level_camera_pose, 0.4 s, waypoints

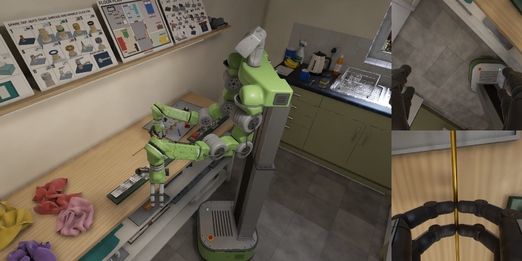R -212 1143 1407, -7 100 6, 82 9 -57, 0, tips 18 -9 130, 18 8 130, -18 8 130, -18 -8 131. L -120 922 763, 0 100 0, -4 0 100, 126, tips 18 74 147, 18 -74 147, -18 -74 147, -18 74 147. Base. Camera 2068, 3 60 80, 100 -5 0
R447786602493600506582509443000t500500500i500500500m500500500r500500500 L470730441500600500496500600126t500500500i500500500m500500500r500500500 B500500500

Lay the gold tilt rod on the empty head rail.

R444785560497600502580504441000t500505497i500492495m500490494r500510494 L470731441
